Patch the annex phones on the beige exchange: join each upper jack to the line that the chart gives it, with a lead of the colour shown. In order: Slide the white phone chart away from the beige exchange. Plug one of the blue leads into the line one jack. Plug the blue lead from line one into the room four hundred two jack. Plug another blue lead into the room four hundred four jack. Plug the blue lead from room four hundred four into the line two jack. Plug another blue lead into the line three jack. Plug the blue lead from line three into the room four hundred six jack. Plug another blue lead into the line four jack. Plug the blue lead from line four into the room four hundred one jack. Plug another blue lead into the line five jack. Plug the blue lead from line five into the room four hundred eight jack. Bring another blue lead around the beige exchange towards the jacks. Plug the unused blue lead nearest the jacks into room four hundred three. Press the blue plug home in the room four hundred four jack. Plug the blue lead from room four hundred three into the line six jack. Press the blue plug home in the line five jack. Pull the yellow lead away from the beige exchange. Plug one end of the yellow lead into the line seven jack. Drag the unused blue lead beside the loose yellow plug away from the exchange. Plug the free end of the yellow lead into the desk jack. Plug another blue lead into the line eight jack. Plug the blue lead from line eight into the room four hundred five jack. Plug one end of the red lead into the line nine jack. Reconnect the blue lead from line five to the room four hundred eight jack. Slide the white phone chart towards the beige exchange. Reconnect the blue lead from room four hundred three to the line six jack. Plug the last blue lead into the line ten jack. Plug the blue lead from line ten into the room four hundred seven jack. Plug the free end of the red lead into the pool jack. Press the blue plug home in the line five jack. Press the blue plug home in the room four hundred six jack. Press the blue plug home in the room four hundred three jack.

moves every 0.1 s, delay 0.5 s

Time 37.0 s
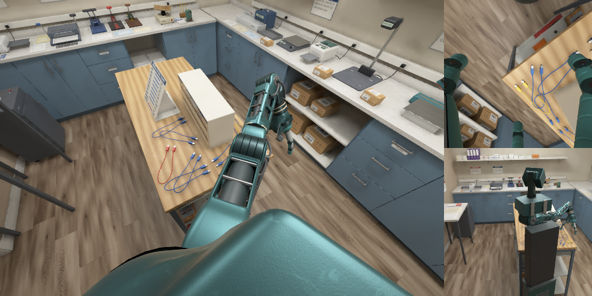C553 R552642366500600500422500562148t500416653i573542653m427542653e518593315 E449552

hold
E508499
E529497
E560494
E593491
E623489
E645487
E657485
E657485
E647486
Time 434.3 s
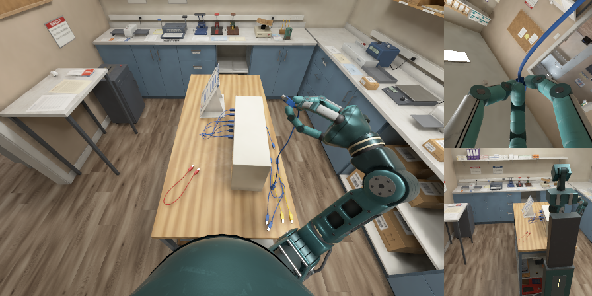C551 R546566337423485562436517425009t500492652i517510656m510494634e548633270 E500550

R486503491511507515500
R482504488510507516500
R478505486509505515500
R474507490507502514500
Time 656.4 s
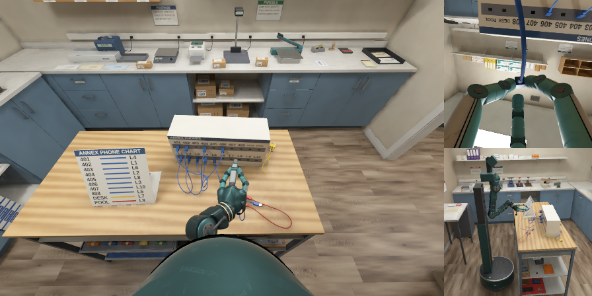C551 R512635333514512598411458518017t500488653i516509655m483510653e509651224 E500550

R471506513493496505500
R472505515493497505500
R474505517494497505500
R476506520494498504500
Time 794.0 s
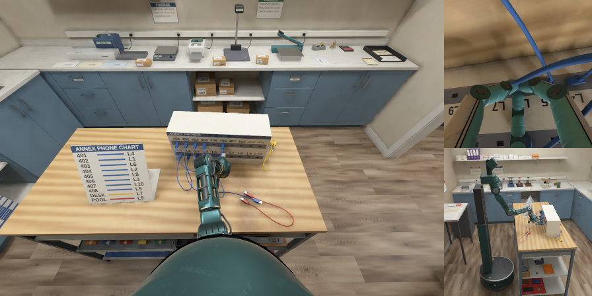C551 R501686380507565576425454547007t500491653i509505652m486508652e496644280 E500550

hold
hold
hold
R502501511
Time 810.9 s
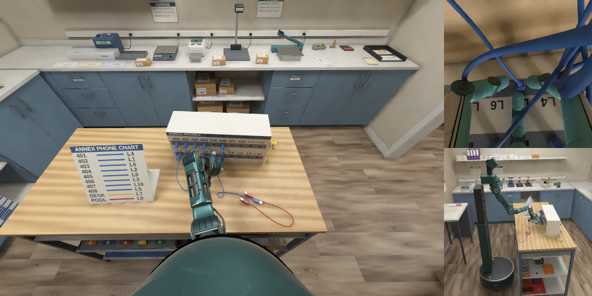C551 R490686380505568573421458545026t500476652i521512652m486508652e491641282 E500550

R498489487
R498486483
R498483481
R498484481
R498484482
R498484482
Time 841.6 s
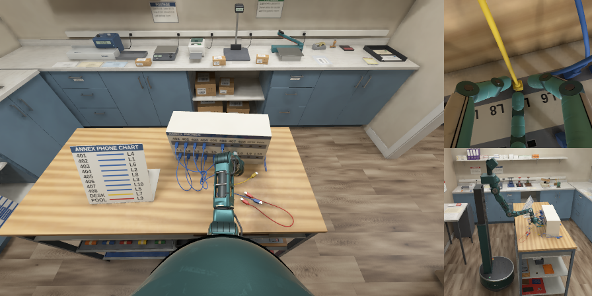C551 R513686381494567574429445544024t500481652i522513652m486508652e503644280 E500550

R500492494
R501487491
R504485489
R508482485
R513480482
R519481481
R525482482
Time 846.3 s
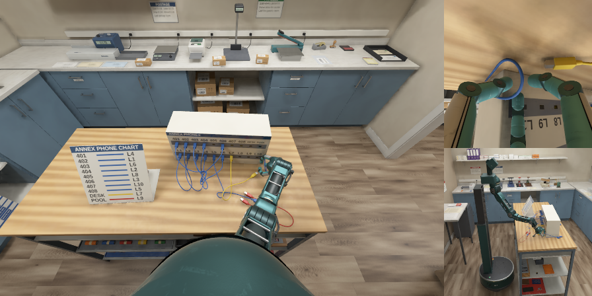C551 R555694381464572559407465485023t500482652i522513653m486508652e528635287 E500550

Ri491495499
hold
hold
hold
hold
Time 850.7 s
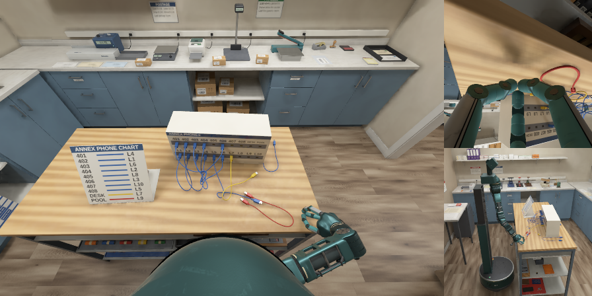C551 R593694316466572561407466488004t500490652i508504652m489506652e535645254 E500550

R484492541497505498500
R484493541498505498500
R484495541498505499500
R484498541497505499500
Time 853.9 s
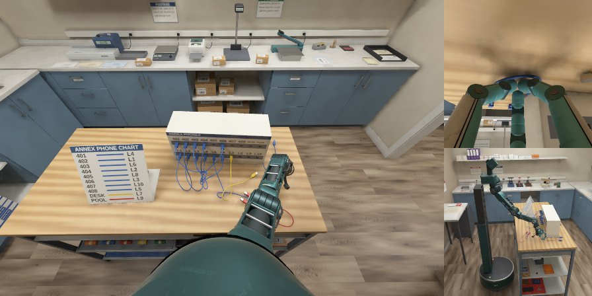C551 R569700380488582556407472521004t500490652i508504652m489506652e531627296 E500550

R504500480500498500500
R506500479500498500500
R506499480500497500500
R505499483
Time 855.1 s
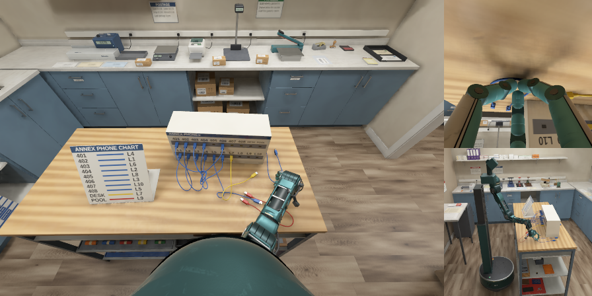C551 R573700359485582555405472515004t500490652i508504652m489506652e527641277 E500550

R504501492
R506501489500498500500
R507501487500498500500
R506500487500497500500
R506500488
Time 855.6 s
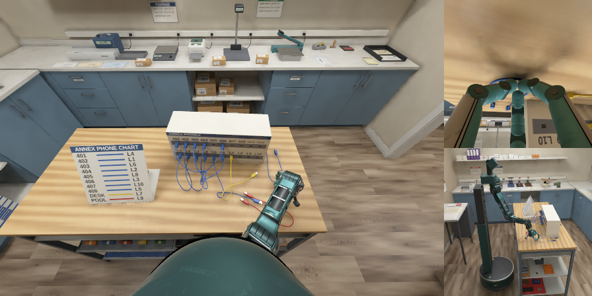C551 R573699359484582555405472515004t500490652i508504652m489506652e527641276 E500550

R506500488500498500500
R507501488500498500500
R507501488500498500500
R507500487500498500500
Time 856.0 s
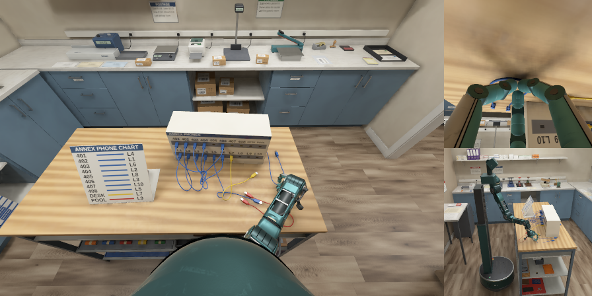C551 R575700355483582555405472512004t500490652i508504652m489506652e528642274 E500550

R506500487500498500500
R506501487500498500500
R506501488500498500500
R506500488500498500500
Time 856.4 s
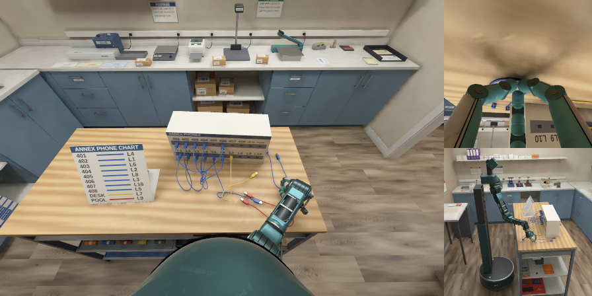C551 R578700350481582554404472509004t500490652i508504652m489506652e528643271 E500550

R506500489499498501500
R505501492499498500500
R504501495500499500500
hold
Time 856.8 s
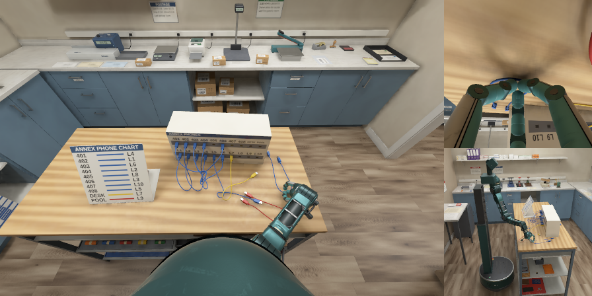C551 R581700345480582554404472506004t500490652i508504652m489506652e529644268 E500550

hold
hold
hold
hold
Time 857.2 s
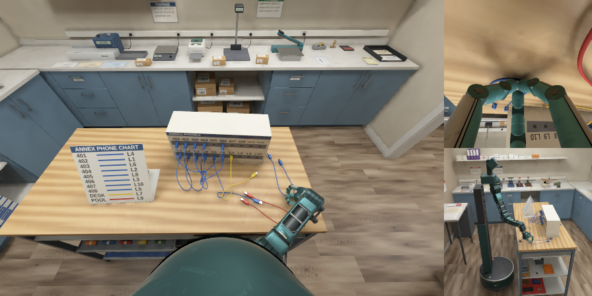C551 R583700341478582552404472504004t500490652i508504652m489506652e530644267 E500550

R501501497
R503501494500499500500
R505501490
R507501488500499500500
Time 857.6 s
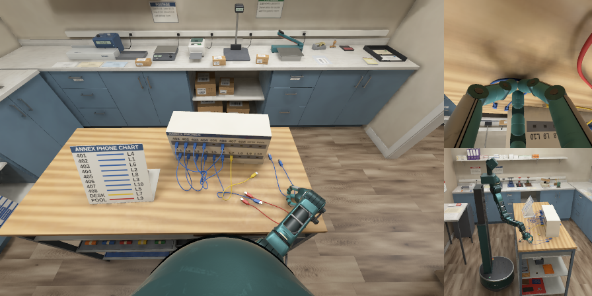C551 R584700340478582553404472503004t500490652i507504652m489506652e530644266 E500550

R508501487
R509501487499499500500
R508501486499499500500
R507501486500498500500
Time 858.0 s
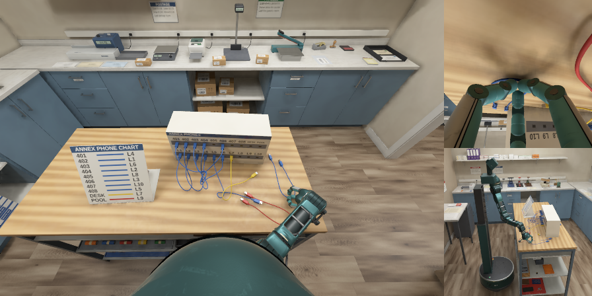C551 R584700339477582553404472503004t500490652i507504652m489506652e530644266 E500550

R507501486
R507501487
R507500487
R506500487499499500500
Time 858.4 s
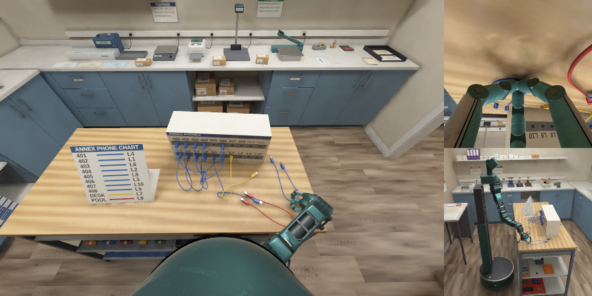C551 R587700334477582552404472501004t500490652i507504652m489506652e531645264 E500550

R506500487
R506500487
R506501487
R506501487
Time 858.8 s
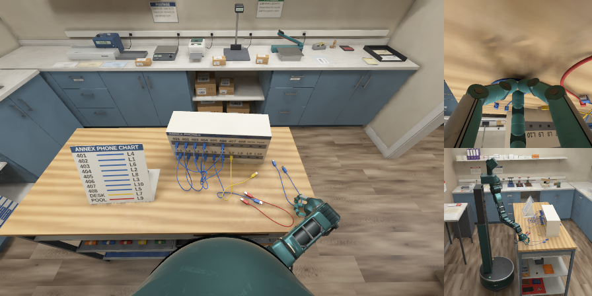C551 R590700328476582552404472500004t500490652i507504652m489506652e532645262 E500550

R506501487500499500500
R506500487
R506500487
R506500487
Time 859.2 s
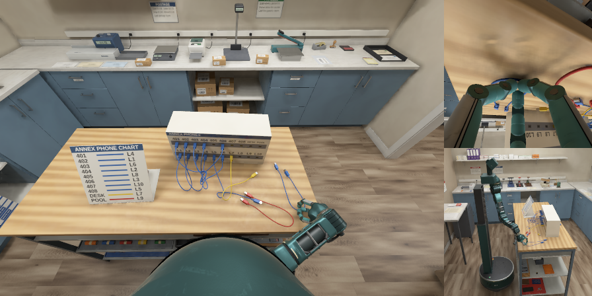C551 R592700323475582551404472499004t500490652i507504652m489506652e533645260 E500550

R505500490
R503500493
hold
hold
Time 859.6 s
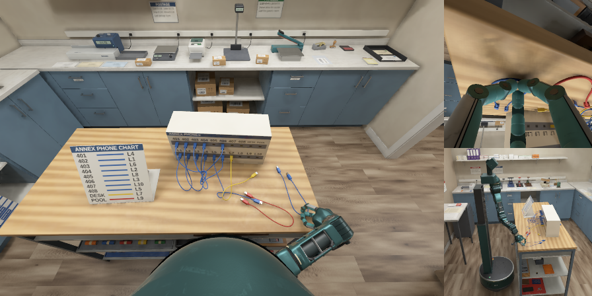C551 R595700318475582551404472498004t500490652i507504652m489506652e534645258 E500550

hold
hold
hold
R499491501
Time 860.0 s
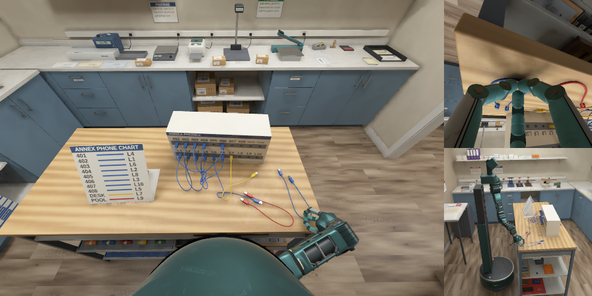C551 R596700314475582551404472498004t500490652i507504652m489506652e534645257 E500550

R498482503
R495477507501502503500
R491478512501505506500
R488484518501509509500
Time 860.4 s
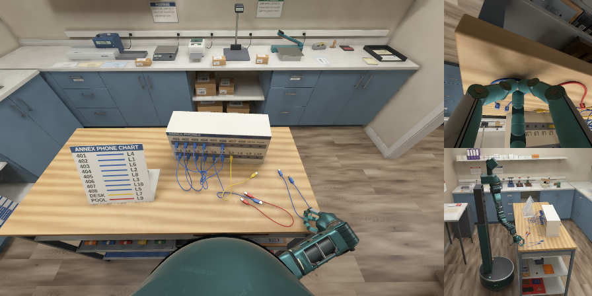C551 R596700314475582551404472498004t500490652i507504652m489506652e534645256 E500550

R485490521501512511500
R485494521500513511500
R485495521499513510500
R485496521499514510500
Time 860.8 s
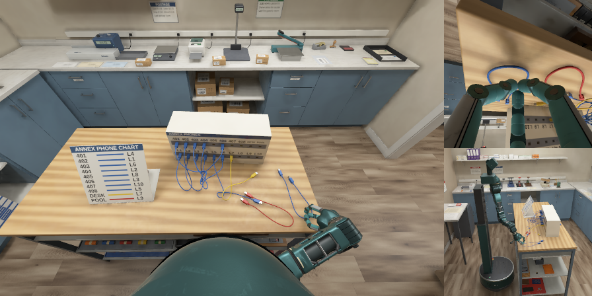C551 R595693316474581552405469500004t500490652i507504652m489506652e534645257 E500550

R485496520498515509500
R485495519496515508500
R484495520496515507500
R484497520495515505500
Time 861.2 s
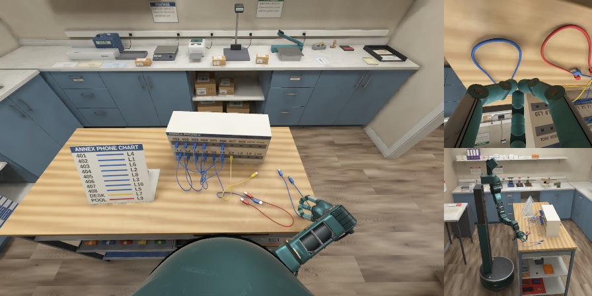C551 R589689324472577557412456516004t500490652i507504652m489506652e533645260 E500550

R483499520494515504500
R483499520494516502500
R484499520495516501500
R485498519495516499500
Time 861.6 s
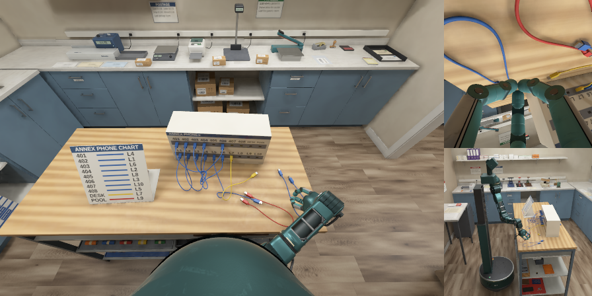C551 R583687333475576560423447536004t500490652i507504652m489506652e532644264 E500550

R485497518495516498500
R483497518496516496500
R483498518497516495500
R482498517498516494500
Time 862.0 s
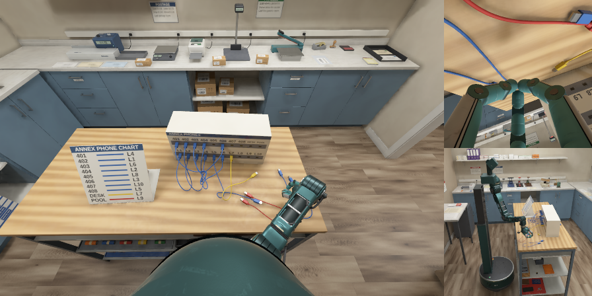C551 R576686341486580558436448556004t500490652i507504652m489506652e529644269 E500550

R482498517499516494500
R481499517500516494500
R480500518502515493500
R477502517503515493500
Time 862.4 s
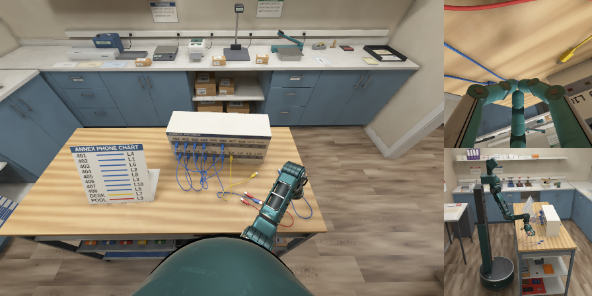C551 R570685348502584555449454573004t500490652i507504652m489506652e525643274 E500550

R475503515505515493500
R474506515506515494500
R473509515507514494500
R472512513508514495500
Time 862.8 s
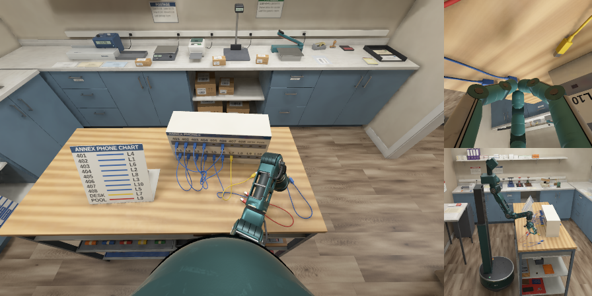C551 R563685355522583551463459583004t500490652i507504652m489506652e519642280 E500550

R472514510509513496500
R477512506507510498500
R485509503504507499500
R493504501
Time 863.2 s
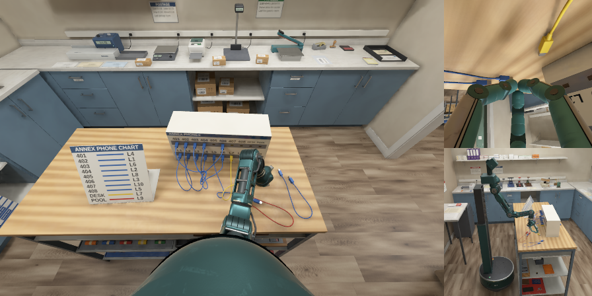C551 R553686361541576550477455587004t500490652i507504652m489506652e512641283 E500550

R498501500501501500500
hold
hold
Rt500501500i509505499m497502500
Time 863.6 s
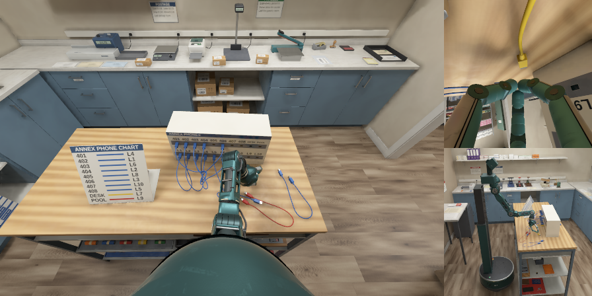C551 R543691365553568550489447584004t500490652i507504652m489506652e506641285 E500550

hold
Ri509505499
Ri511507501
Rt500501500i512507501
Ri509505501
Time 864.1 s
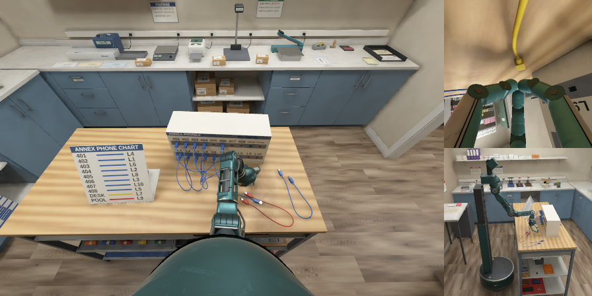C551 R541692365555568550490446584004t500490652i507504652m489506652e505641285 E500550

hold
hold
hold
R502502501
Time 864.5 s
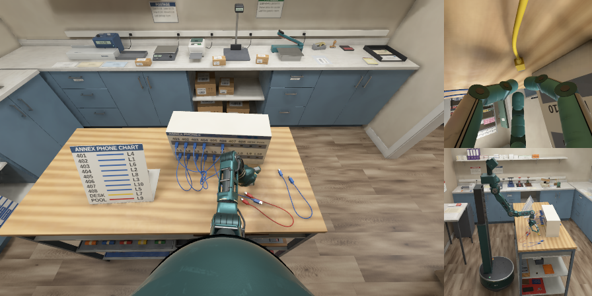C551 R542692365554568550490446584014t500491652i518510651m486508652e505641285 E500550

R503505502500499499500
R503509502
R502512501
R501513500
R500513500
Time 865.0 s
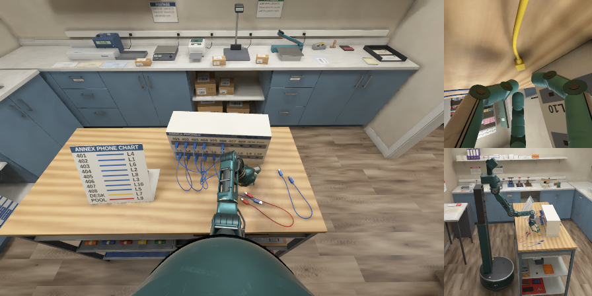C551 R542692365554568550490446584020t500492652i527515652m486508652e505641285 E500550

R499510500
R499507500
R499504501
R499502502
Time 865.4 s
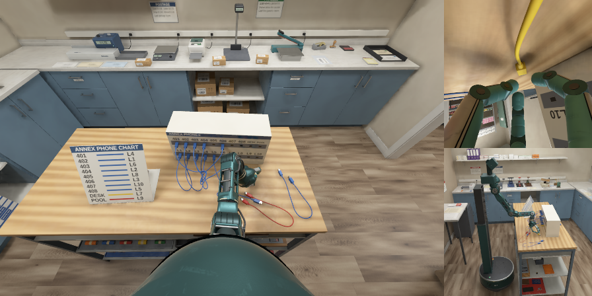C551 R543695365555567550489446584020t500492652i527515652m486508652e505640286 E500550

hold
hold
hold
Ri492495502
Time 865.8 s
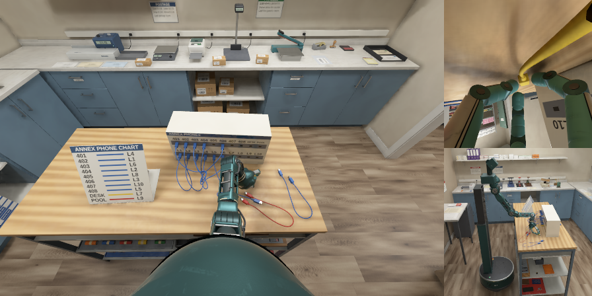C551 R543699365555567550489446584020t500492652i527515652m486508652e505640286 E500550

hold
Ri491495501
Ri490494500
Ri490494498
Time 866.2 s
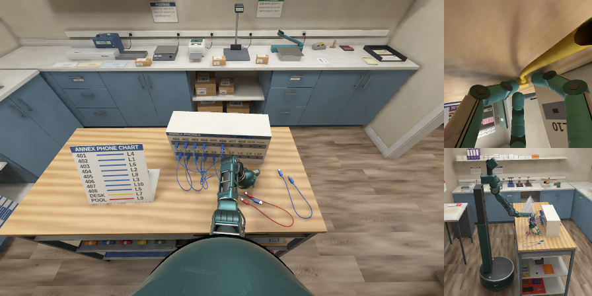C551 R542700366555567550489446584020t500492652i526515652m486508652e505640287 E500550

R500501500499500500500t500501500i491495498
hold
Rt500503499
Rt500505498
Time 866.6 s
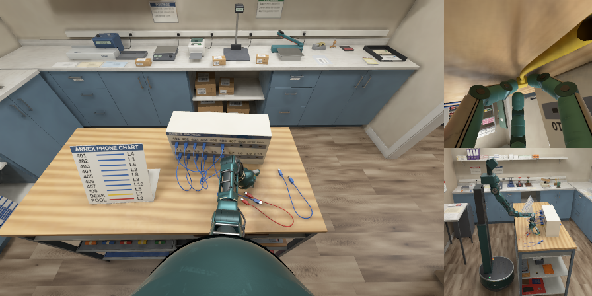C551 R542700366555567550489446584015t500491652i520512655m486508652e505640287 E500550

Rt500506497
hold
hold
R500500500
R500499499
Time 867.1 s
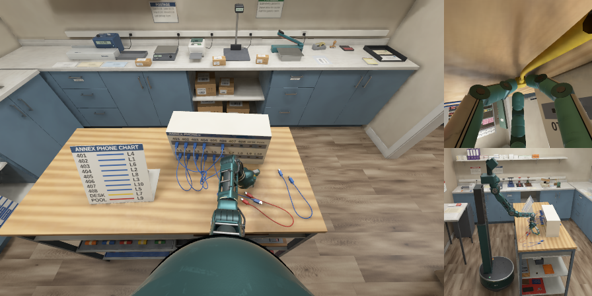C551 R542700366555567550489447584015t500491653i518511656m486508652e505639288 E500550

R500498500
R500496500
R500495501
R500495500
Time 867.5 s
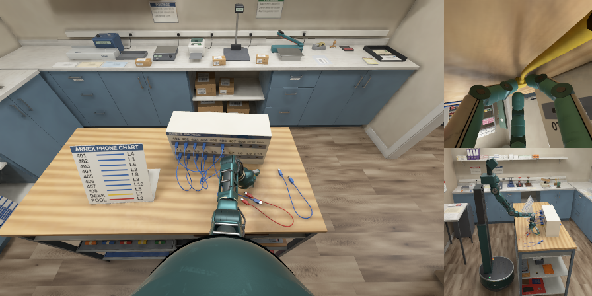C551 R542700366555567550489447584014t500491653i519511656m486508652e505639288 E500550

hold
hold
hold
R500497500500497500500
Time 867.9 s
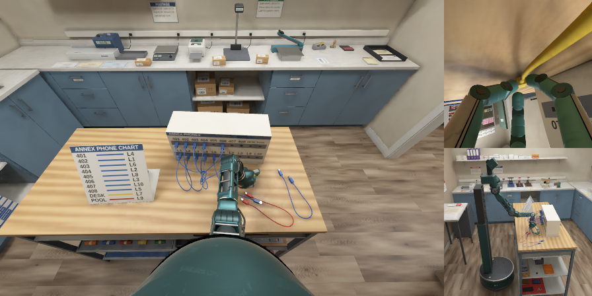C551 R542699366554568550489447584014t500492652i519511656m486508652e505640287 E500550

R499492500501494500500
R498487500501490501500
R498484500501487501500
R499483499501486501500
R499483499500486500500
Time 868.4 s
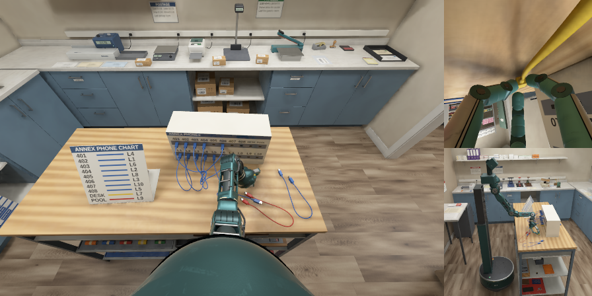C551 R542698366554568550489447584014t500492652i519511656m486508652e505640287 E500550

R499484499500486500500
R499484500501486501500
R499484499501486501500
R499483500501486501500
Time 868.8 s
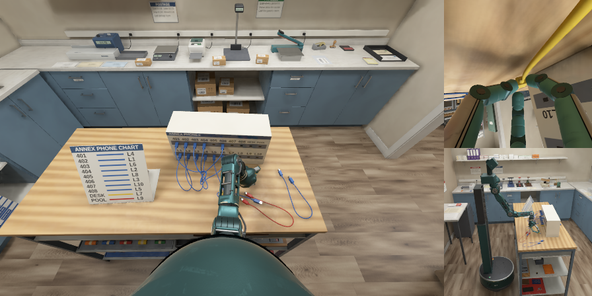C551 R541693366547568557479446581014t500492652i519511656m486508652e506643282 E500550

R498484500501486501500
R498483501501485501500
R498484501501486501500
R499484501501486500500
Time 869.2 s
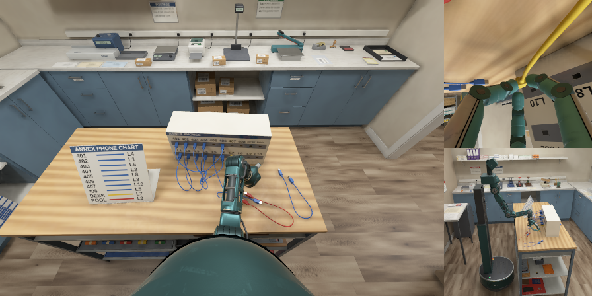C551 R540686366533568565464445575014t500492652i519511656m486508652e507645276 E500550

R499485501501486500500
R498485502501486501500
R499484504501486501500
R499484505500485501500
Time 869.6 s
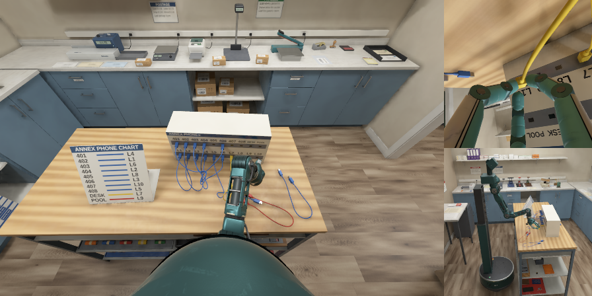C551 R539679366518567572450444566014t500492652i519511656m486508652e508646274 E500550

R499484507500485501500
R499485510501487501500
R500487516501490501500
R500489521500493501500
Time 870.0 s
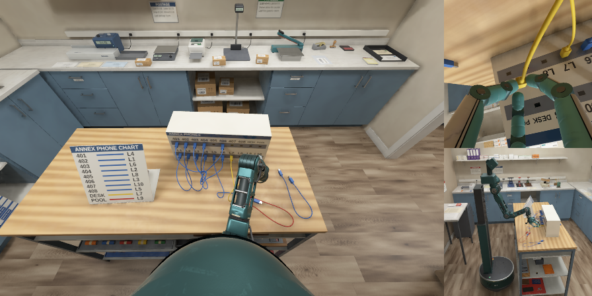C551 R538673367503567575438443554014t500492652i519511656m486508652e510646273 E500550

R500493520
R500497514
R501500507
hold
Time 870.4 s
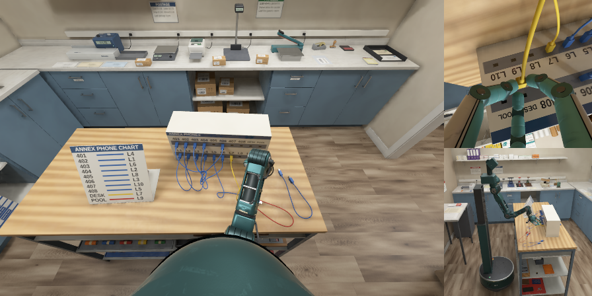C551 R537666370486566574429441539014t500492652i519511656m486508652e514644277 E500550

R500500499
hold
hold
hold
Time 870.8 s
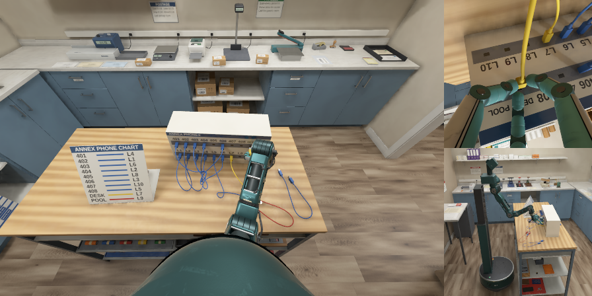C551 R537663377481566573427441535014t500492652i519511656m486508652e516640283 E500550

hold
hold
R500499500
R501499501499500500500
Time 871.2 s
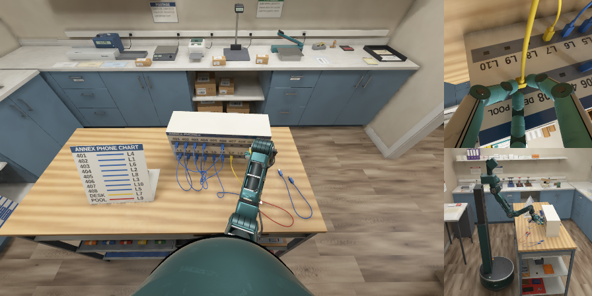C551 R537663378481566573427441535014t500492652i519511656m486508652e516640284 E500550

R501499502
R501499503498500500500
R501499504498500500500
R500498504498500500500
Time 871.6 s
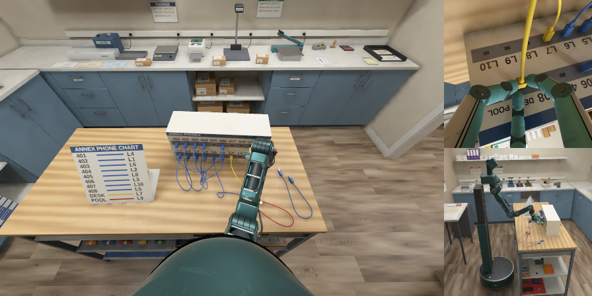C551 R537663378481566573427441535014t500492652i519511656m486508652e516640284 E500550

R500500502
R500499501
R500500501
hold
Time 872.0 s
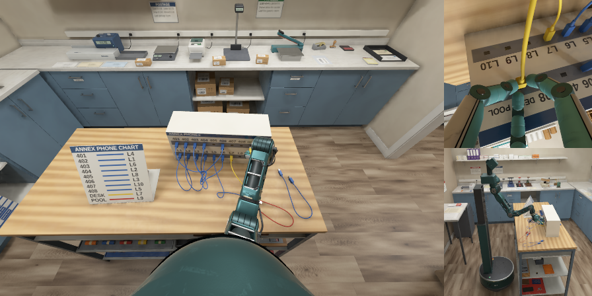C551 R537663379481567572428441536014t500492652i519511656m486508652e516639285 E500550

hold
R500499500
hold
hold
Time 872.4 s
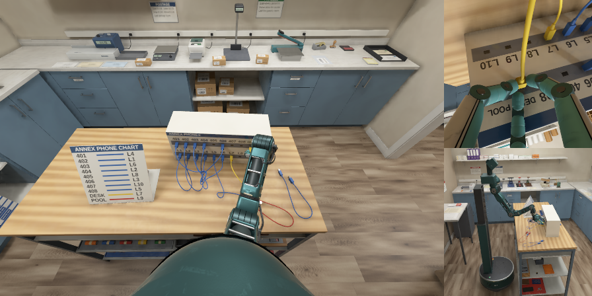C551 R538663379481568571428442537014t500492652i519511656m486508652e517638287 E500550

hold
hold
R500500501
R500500503
R500500504
R500500503
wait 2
R500500503
